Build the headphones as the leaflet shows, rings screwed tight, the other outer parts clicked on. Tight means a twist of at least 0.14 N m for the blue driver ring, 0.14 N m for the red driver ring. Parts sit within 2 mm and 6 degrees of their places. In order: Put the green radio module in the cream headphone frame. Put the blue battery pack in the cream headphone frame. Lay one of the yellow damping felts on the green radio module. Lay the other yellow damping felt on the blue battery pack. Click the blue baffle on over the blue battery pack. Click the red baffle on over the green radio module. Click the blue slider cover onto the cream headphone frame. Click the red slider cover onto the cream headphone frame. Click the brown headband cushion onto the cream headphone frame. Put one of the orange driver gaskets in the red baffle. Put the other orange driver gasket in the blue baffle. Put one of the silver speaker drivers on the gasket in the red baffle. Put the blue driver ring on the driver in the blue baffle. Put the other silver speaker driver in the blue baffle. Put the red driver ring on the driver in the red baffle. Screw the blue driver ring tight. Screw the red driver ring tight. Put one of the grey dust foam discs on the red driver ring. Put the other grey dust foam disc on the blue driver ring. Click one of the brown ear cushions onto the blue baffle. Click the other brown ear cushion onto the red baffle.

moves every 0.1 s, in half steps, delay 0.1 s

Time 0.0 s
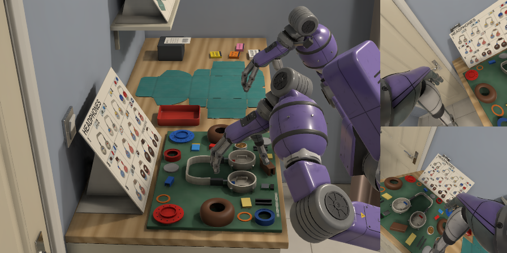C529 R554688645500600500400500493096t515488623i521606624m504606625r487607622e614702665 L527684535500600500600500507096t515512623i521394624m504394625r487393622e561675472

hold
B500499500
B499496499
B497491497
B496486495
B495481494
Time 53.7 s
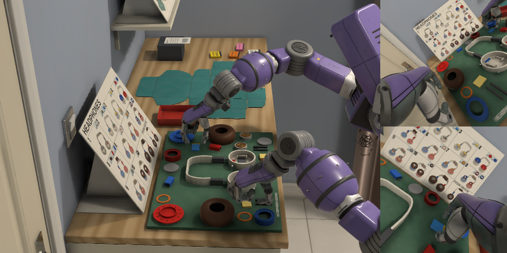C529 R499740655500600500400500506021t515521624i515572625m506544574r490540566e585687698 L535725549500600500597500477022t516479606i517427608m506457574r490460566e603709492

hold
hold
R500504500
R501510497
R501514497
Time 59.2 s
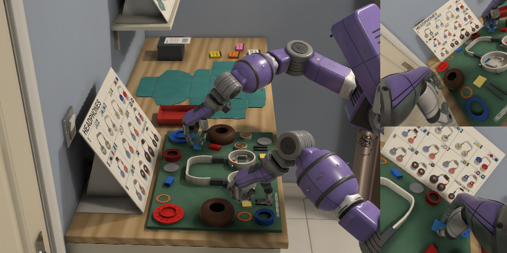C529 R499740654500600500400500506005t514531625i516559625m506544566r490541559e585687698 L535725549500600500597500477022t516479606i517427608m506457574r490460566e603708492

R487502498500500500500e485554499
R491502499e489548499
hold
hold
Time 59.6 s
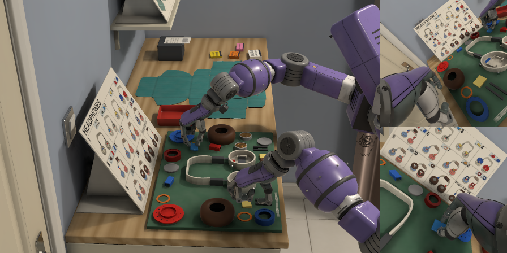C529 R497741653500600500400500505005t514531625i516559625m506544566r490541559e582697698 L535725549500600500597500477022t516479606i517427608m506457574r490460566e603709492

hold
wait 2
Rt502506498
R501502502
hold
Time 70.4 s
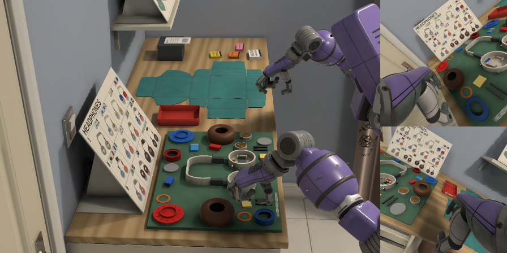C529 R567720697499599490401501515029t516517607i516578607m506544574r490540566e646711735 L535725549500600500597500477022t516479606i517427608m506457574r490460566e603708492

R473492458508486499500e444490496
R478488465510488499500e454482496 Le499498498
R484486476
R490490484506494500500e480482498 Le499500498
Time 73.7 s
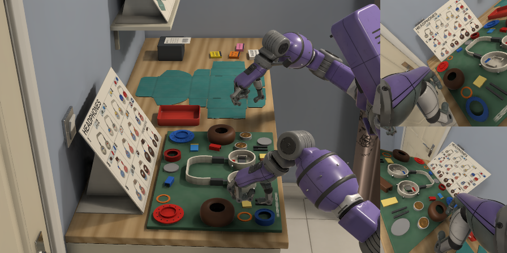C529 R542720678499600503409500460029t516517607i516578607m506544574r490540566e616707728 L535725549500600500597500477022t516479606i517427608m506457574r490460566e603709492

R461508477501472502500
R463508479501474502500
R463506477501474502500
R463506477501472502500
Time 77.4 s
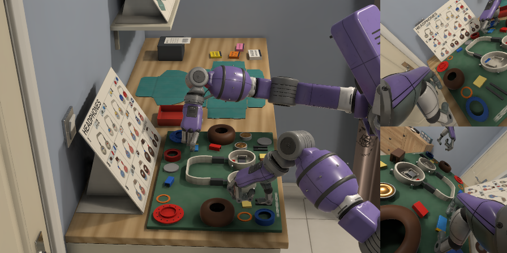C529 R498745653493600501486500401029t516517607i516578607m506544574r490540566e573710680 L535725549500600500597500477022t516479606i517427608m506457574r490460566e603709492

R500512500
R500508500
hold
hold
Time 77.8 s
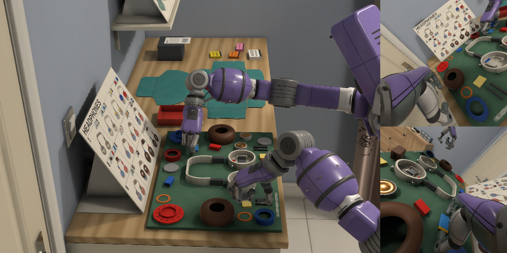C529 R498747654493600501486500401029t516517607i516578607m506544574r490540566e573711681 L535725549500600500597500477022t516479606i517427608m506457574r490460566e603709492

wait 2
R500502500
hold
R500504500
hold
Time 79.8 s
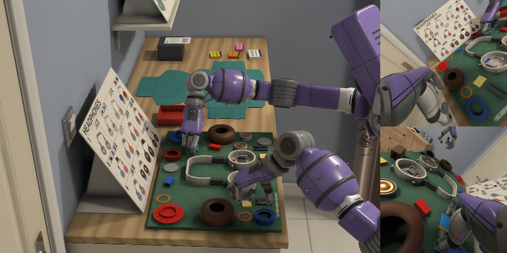C529 R499747653493600500486499401023t517520606i516574607m506544574r490540566e573712681 L535725549500600500597500477022t516479606i517427608m506457574r490460566e603709492

Rt500504499i500496499m500500497r500500497
Ri500496500m500500497r500500497
Rm500500497
Rm500500497r500500497
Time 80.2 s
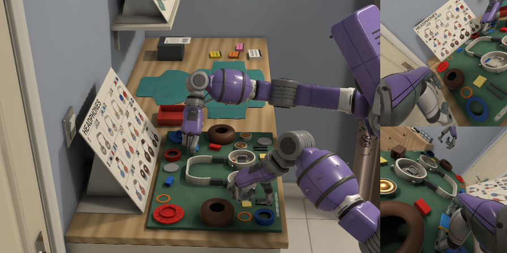C529 R499748653493600501486500401022t516521606i517573607m506544569r490540562e573712681 L535725549500600500597500477022t516479606i517427608m506457574r490460566e603709492

Rm500500497r500500497
Ri501496499m500500497
Rr500501498
hold
hold
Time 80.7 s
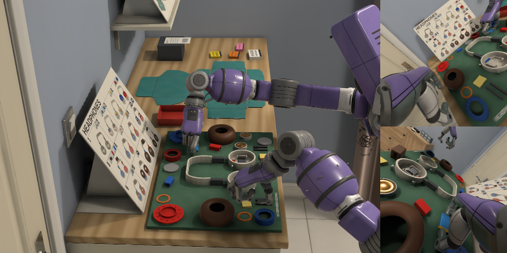C529 R499748653493600501486500401022t517521606i517573607m506544565r490541558e573712681 L535725549500600500597500477022t516479606i517427608m506457574r490460566e603709492

R500496500m500501499r500501499
R499492503
R501484502
R500482500
R500486500
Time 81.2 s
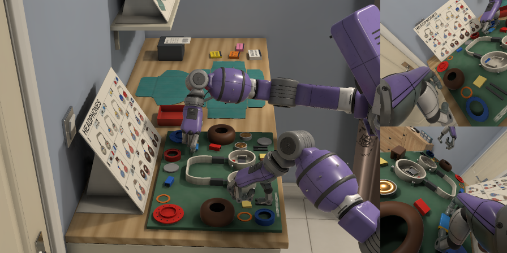C529 R498746654493600501486500401022t516521606i517573607m506545564r490542557e573711681 L535725549500600500597500477022t516479606i517427608m506457574r490460566e603709492

hold
hold
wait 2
R501488497e503488501 Le506490500
R504474494
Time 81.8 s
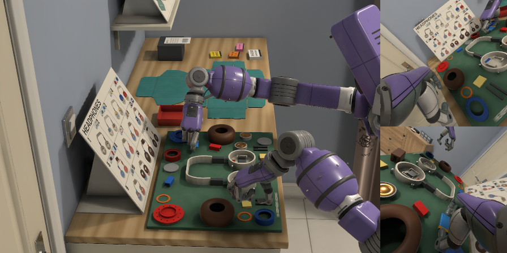C529 R498744654493600501486500401022t516521606i517573607m506545564r490542557e573710680 L535725549500600500597500477022t516479606i517427608m506457574r490460566e603709492

R506462494
R510462492
R515460482
R525466468500502500500
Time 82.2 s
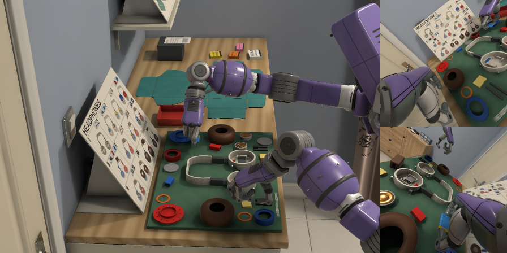C529 R500738653493600501486500401022t516521606i517573607m506545564r490542557e573706681 L535725549500600500597500477022t516479606i517427608m506457574r490460566e604708491

R533480453
R537494446500502500500
R540502438
R542504435500502500500
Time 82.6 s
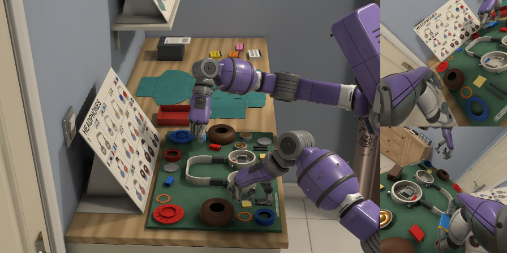C529 R506733644493600502484500401022t516521606i517573607m506545564r490542557e575709687 L535725549500600500597500477022t516479606i517427608m506457574r490460566e604708491

R544504435499504498500
R545504432
R541502434497502499500
R540502432498502501500
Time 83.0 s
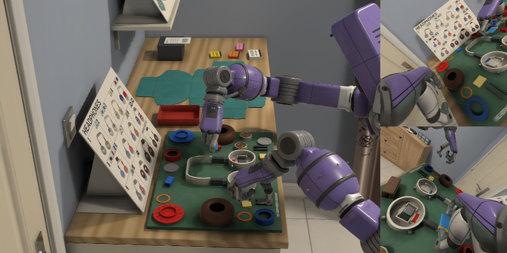C529 R515734630493600502482501402022t516521606i517573607m506545564r490542557e576713689 L535725549500600500597500477022t516479606i517427608m506457574r490460566e604708491

R541502434e497502492
R540500436500502500500
R539500439
R540502438499502498500
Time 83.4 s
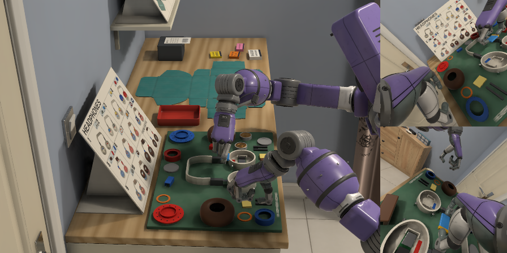C529 R523734617493600502481500402022t516521606i517573607m506545564r490542557e576714688 L535725549500600500597500477022t516479606i517427608m506457574r490460566e604707491

R538502443
R533502449498502501500t501503499i500496499
R527508459
R523516467
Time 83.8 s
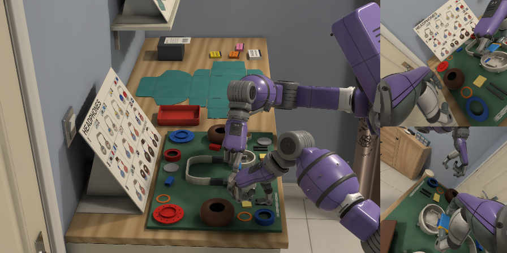C529 R530735605493600502479500402022t517521606i517572607m506545564r490542557e574715684 L535725549500600500597500477022t516479606i517427608m506457574r490460566e604707491

R511524482
R504528494
R500520500
hold
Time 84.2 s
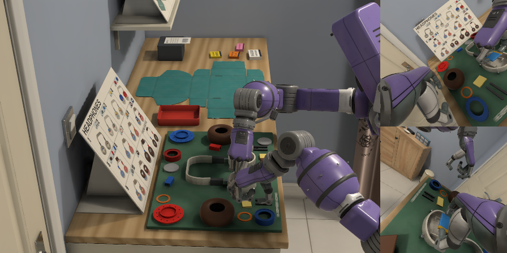C529 R533739600493600501479500402022t517522606i517572607m506545564r490542557e574718682 L535725549500600500597500477022t516479606i517427608m506457574r490460566e604707491

hold
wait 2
R501502502
R501504502
R501506502500498500500
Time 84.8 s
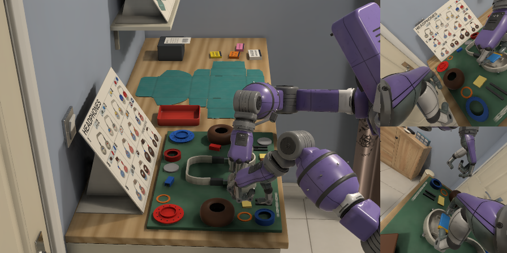C529 R533740600493600501479500402022t517522606i517572607m506545564r490542557e574718683 L535725549500600500597500477022t516479606i517427608m506457574r490460566e604707491

R501506502
R501506502500498500500
R501506502500496500500
R500506500
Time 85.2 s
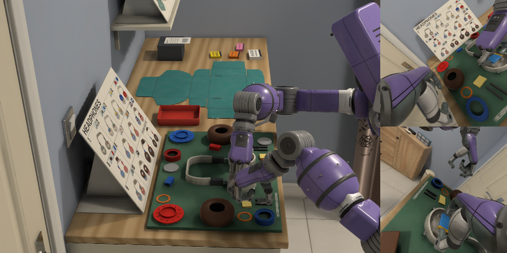C529 R533741601493600501480500402022t517522606i517572607m506545564r490542557e575719683 L535725549500600500597500477022t516479606i517427608m506457574r490460566e604707491

R500504500
hold
hold
hold
hold
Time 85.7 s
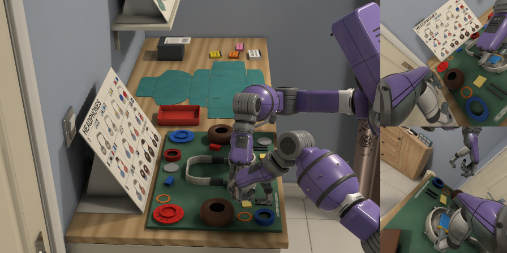C529 R534742601493600501482500402022t517522606i517572607m506545564r490542557e575720683 L535725549500600500597500477022t516479606i517427608m506457574r490460566e604707491

hold
R500500500500498500500
R499500498
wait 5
R498500501
hold
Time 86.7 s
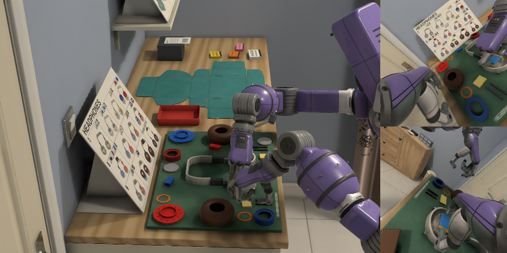C529 R534742600493600501483500402022t517522606i517572607m506545564r490542557e575720683 L535725549500600500597500477022t516479606i517427608m506457574r490460566e604707491

hold
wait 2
Rt499503500
hold
hold
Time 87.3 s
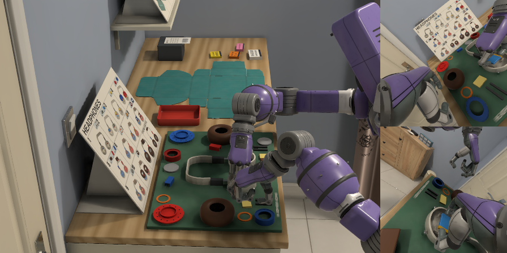C529 R533742600493600501483500402022t517521606i517572607m506545564r490542557e575720683 L535725549500600500597500477022t516479606i517427608m506457574r490460566e604707491

Rt500502500i500498500
Rt501500499i500501500
Rt501499500
Rt500498500i500502500
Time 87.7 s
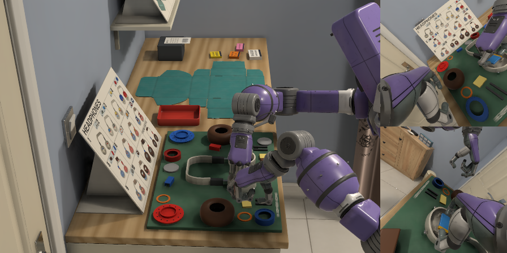C529 R533742600493600501483500402023t517521606i516573608m506545564r490542557e575720683 L535725549500600500597500477022t516479606i517427608m506457574r490460566e604707491

Rt499497500i500502500
Rt499497500i500503500
Rm500499504r500499503
Rm500500506r500499505
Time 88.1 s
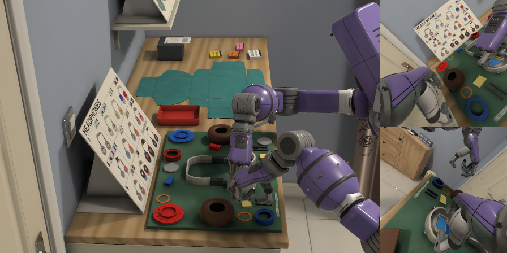C529 R533742600493600501483500402027t516518606i516576608m506545564r490542557e575720683 L535725549500600500597500477022t516479606i517427608m506457574r490460566e604707491

Rm500500506r500499506
Rm500500504
hold
hold
hold
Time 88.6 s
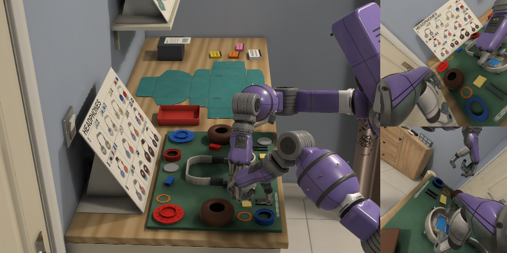C529 R533742600493600501483500402028t516517607i516577608m506544572r490541564e575720683 L535725549500600500597500477022t516479606i517427608m506457574r490460566e604707491

hold
R499490498t500499500 L499500503t500499500i500501500
R499480498 L500502506t500496499i500504499m500500498r500500498
R500468500m500500501r500500501 L501502508500498500500t500499500i500501500m500500501r500500501
R501466502m500500502r500499502e497474497 L503502508t500497499i500503499m500500499r500500499
R501462504502502499500 L501502508500496500500t500501501i500499501m500500501r500500501
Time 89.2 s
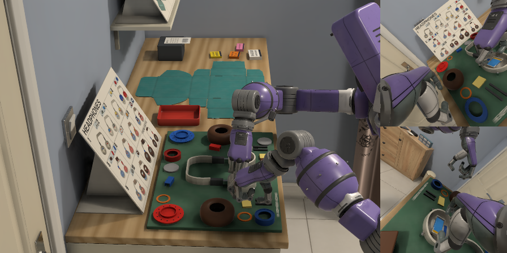C529 R533738600493600501483500402029t516517607i516577608m506544572r490541564e574718682 L535725550500600500597500477018t516477606i517430607m506457573r490460565e603707492

R504464507500508500500 L501502508
R508476510499514498500m500500501r500500501 L499504511500496500500m500500501r500500501
R508486516499518498500 L500504513
R508496518500520500500 L500504513500496500500
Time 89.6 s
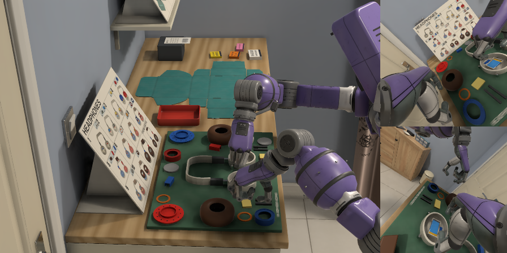C529 R534731602493600501478500403029t516517607i516577608m506544574r490540566e574713683 L535726552500600500598500480019t516477607i517429608m506457574r490460566e602707492

R510500518500522500500 L500504513500496500500
R511502520499522498500 L501504515500496500500
R511500520499522498500 L501504515500496500500
R511500521499524498500 L499504515500496500500
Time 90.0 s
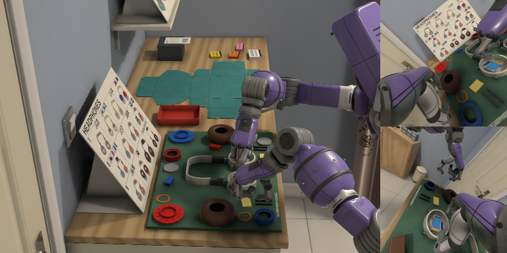C529 R536731605494600502463500407029t516517607i516577608m506544574r490540566e576713688 L535727555500600500598500483020t516477607i517429608m506457574r490460566e600707494

R513500521500526500500 L499504515500496500500
R512502523500528500500 L499506517500494500500
R512502523499528498500 L499506517500494500500
R512502523499528498500e512490523 L497506518500496500500
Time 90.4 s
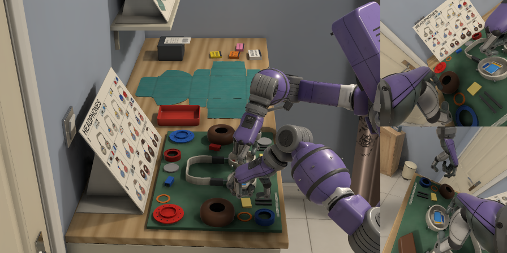C529 R539731610495600503446500416029t516517607i516577608m506544574r490540566e579713693 L535728558500600500599500486020t516477607i517429608m506457574r490460566e597707495

R512500523499528498500 L499504517500496500500
R513500525499528498500 L501504516500494500500
R515500527499528498500 L501504516500494500500
R515500525500528500500 L499506517500494500500
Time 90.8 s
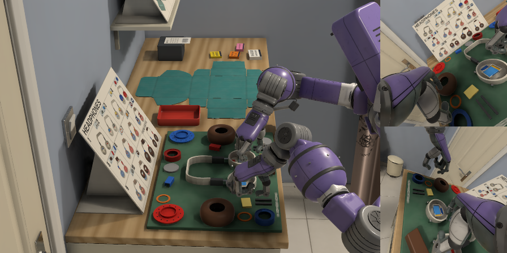C529 R541731615497600503430500429029t516517607i516577608m506544574r490540566e581711698 L535729562500600500599500490020t516477607i517429608m506457574r490460566e594708497

R515500527500530500500 L499506517
R515502525499530498500 L500506519500496500500
R515500527499530498500 L500506519500494500500
R515500525499530498500 L501506521500494500500
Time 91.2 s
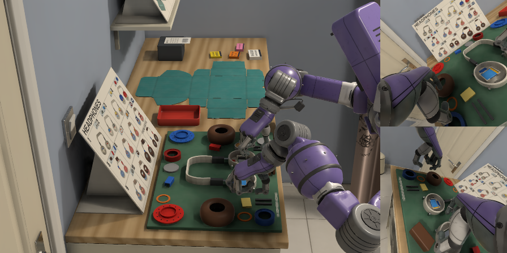C529 R545731620498600503417500445029t516517607i516577608m506544574r490540566e583710701 L535730565500600500600500493020t516477607i517429608m506457574r490460566e591708500

R515500525500528500500 L502504518500494500500
R512502523500528500500 L501504516500494500500
R512502523500528500500 L499506517
R512502523499528498500 L499508517500496500500
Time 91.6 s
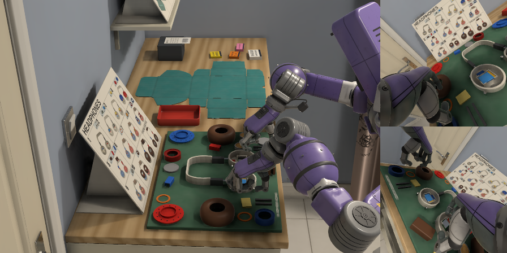C529 R547732626499600502407500464029t516517607i516577608m506544574r490540566e585710703 L535731569500600500600500498020t516477607i517429608m506457574r490460566e588708503

R512500523499528498500 L499510517500496500500
R514500523500526500500 L499512515500496500500
R514498523500526500500e505488509 L498512513
R514500523500526500500 L499514511500498500500
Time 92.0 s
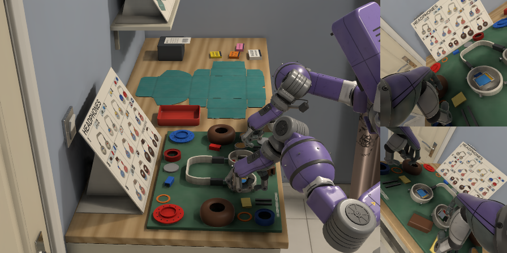C529 R550732630500600501401500483029t516517607i516577608m506544574r490540566e586709705 L535733573500600500600500500020t516477607i517429608m506457574r490460566e585709505

R513500521499526498500e507478508 L499514511
R512500517498524501500e509470509 L499514511500498500500
R510500518500522500500e510466511 L499516509
R510502518500520500500e511466509 L500518506
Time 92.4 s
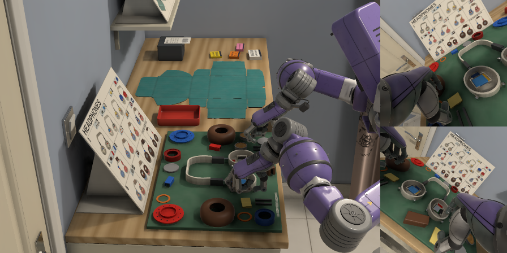C529 R553732635500600501400500501029t516517607i516577608m506544574r490540566e588704707 L535735575500600500600500502020t516477607i517429608m506457574r490460566e584710507

R510502518500520500500e511468509 L500512506
R508510516500516500500e511480509 L502512506
R505522515499514498500 L502514506
R503530508499508498500e502506506 L499512504
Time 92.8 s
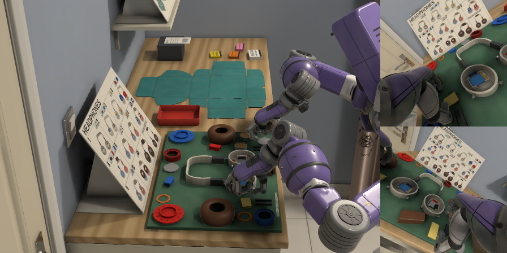C529 R555733638499600500401499515029t516517607i516577608m506544574r490540566e590699708 L535739576500600500600500502020t516477607i517429608m506457574r490460566e583712507

R501532502500504500500 L497510505
R500532500 L499512504
R500528500 L499510503
R500518500
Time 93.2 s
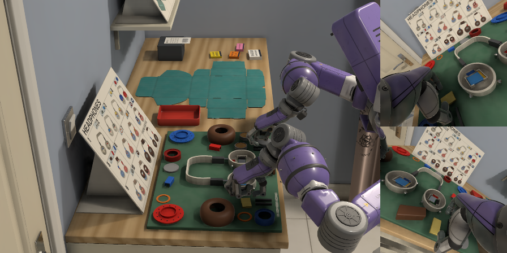C529 R555739639500600500402500519029t516517607i516577608m506544574r490540566e590701709 L535741577500600500600500502020t516477607i517429608m506457574r490460566e583713508

hold
hold
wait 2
R500502500
R500506500
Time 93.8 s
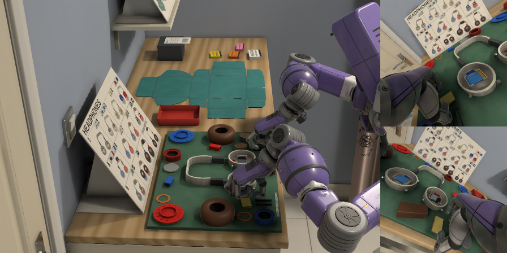C529 R555741639500600500402500519029t516517607i516577608m506544574r490540566e590702709 L535742577500600500600500502020t516477607i517429608m506457574r490460566e583713508

R500510500
R501512497
R501514497
R501514497
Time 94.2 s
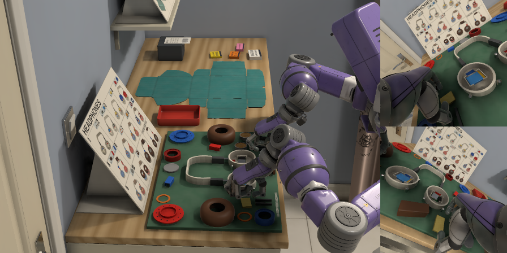C529 R555743639500600500402500519029t516517607i516577608m506544574r490540566e590703709 L535742577500600500600500502020t516477607i517429608m506457574r490460566e583713508

R502512499
R502510499
R500512500
R500508500
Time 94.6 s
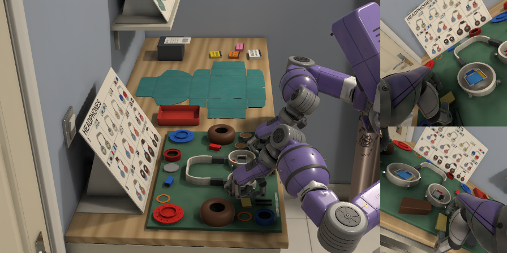C529 R556746639500600500402500519029t516517607i516577608m506544574r490540566e590705709 L535742577500600500600500502020t516477607i517429608m506457574r490460566e583713508

hold
hold
R500502500
hold
hold
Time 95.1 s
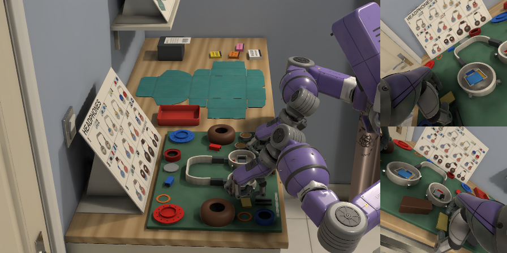C529 R556747639500600500402500519029t516517607i516577608m506544574r490540566e590705709 L535742577500600500600500502020t516477607i517429608m506457574r490460566e583713508

R500502500
R500504500
hold
R500502500
